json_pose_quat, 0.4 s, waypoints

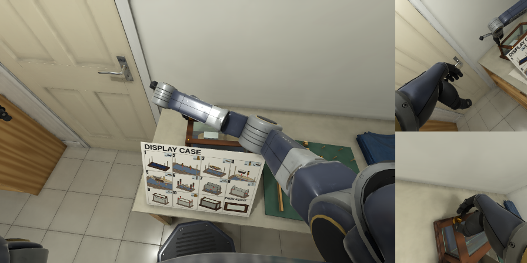R 581 -47 985, 0 0 -100, 61 -80 0, 24, tips 15 27 124, 23 66 125, 7 67 126, -10 40 65, -22 40 58. L 377 413 1259, 18 -11 -98, -85 49 -21, 66, tips 15 -6 125, 21 -87 125, 4 -87 125, -12 -88 122, -27 -89 109. Base. Head -9 56. Camera 104 -7 1577, 54 -8 -83, -15 -99 0
{"right": {"position": [0.581, -0.047, 0.985], "rotation": [0.002, 0.947, 0.320, 0.000], "gripper": 0.024, "thumb": [0.015, 0.027, 0.124], "index": [0.023, 0.066, 0.125], "middle": [0.007, 0.067, 0.126], "ring": [-0.010, 0.040, 0.065], "little": [-0.022, 0.040, 0.058]}, "left": {"position": [0.377, 0.413, 1.259], "rotation": [0.051, -0.497, 0.861, -0.092], "gripper": 0.066, "thumb": [0.015, -0.006, 0.125], "index": [0.021, -0.087, 0.125], "middle": [0.004, -0.087, 0.125], "ring": [-0.012, -0.088, 0.122], "little": [-0.027, -0.089, 0.109]}, "base": [0.000, 0.000, 0.000], "head": [-0.148, 0.986]}

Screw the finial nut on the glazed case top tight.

{"right": {"position": [0.578, -0.047, 0.985], "rotation": [0.001, 0.730, 0.683, -0.001], "thumb": [0.014, 0.027, 0.125], "middle": [0.007, 0.066, 0.125], "ring": [-0.010, 0.040, 0.066], "little": [-0.021, 0.039, 0.060]}, "left": {"position": [0.377, 0.412, 1.259], "rotation": [0.051, -0.497, 0.861, -0.091], "middle": [0.004, -0.088, 0.125], "little": [-0.027, -0.090, 0.109]}}
